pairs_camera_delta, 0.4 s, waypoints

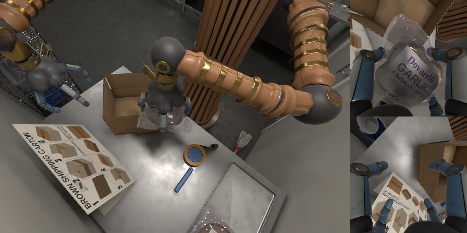R -430 -95 657, 11 41 90, 81 49 -33, 149, tips 0 -84 179, 84 0 179, 0 84 179, -85 0 179. L -41 -17 620, -8 45 89, 7 -89 45, 119, tips 0 75 179, 66 -1 179, 0 -63 179, -71 -2 180. Base. Camera 1700, 9 -44 -89

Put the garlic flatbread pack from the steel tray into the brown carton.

R: position x=+0 y=+0 z=+0 grip=+1 thumb thumb_x=+0 thumb_y=+0 thumb_z=+0 index index_x=+0 index_y=+0 index_z=+0 middle middle_x=+0 middle_y=+0 middle_z=+0 ring ring_x=+0 ring_y=+0 ring_z=+0 | L: position x=-69 y=-53 z=+23 rotation rx=+0.7 ry=-3.1 rz=-4.9 grip=-15 thumb thumb_x=+0 thumb_y=-12 thumb_z=-1 index index_x=-12 index_y=+1 index_z=-1 middle middle_x=+0 middle_y=+9 middle_z=-1 ring ring_x=+15 ring_y=+2 ring_z=-2 | base forward=+0 left=+0 turn_left=+0.0
